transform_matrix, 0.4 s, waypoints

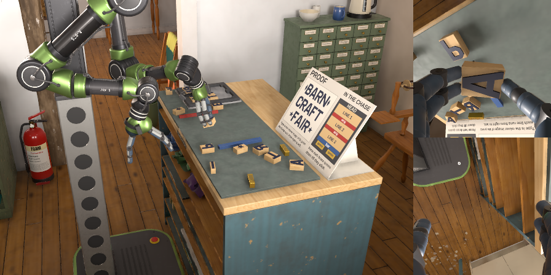R 107 -226 96, 27 -3 -96, 96 -11 27, 126, tips 0 -75 146, 12 74 147, -12 74 147. L 370 -67 116, 22 -25 -94, 50 86 -11, 45, tips 0 31 145, 12 -31 147, -12 -31 147. Base. Camera -92 -1599 876, 25 85 -47, 96 -29 -1
right matrix: 0.117 0.956 0.269 0.107 0.993 -0.113 -0.031 -0.226 0.001 0.271 -0.963 0.096; gripper: 0.126; thumb: 0.000 -0.075 0.146; index: 0.012 0.074 0.147; middle: -0.012 0.074 0.147
left matrix: -0.839 0.496 0.224 0.370 0.442 0.861 -0.251 -0.067 -0.317 -0.112 -0.942 0.116; gripper: 0.045; thumb: 0.000 0.031 0.145; index: 0.012 -0.031 0.147; middle: -0.012 -0.031 0.147
base: 0.000 0.000 0.000

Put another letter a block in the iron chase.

right matrix: 0.117 0.956 0.268 0.107 0.993 -0.113 -0.031 -0.226 0.000 0.270 -0.963 0.096
left matrix: -0.904 -0.102 0.414 0.388 -0.256 0.907 -0.335 -0.007 -0.341 -0.409 -0.846 0.127; gripper: 0.030; thumb: 0.000 0.021 0.142; index: 0.012 -0.022 0.145; middle: -0.012 -0.022 0.145
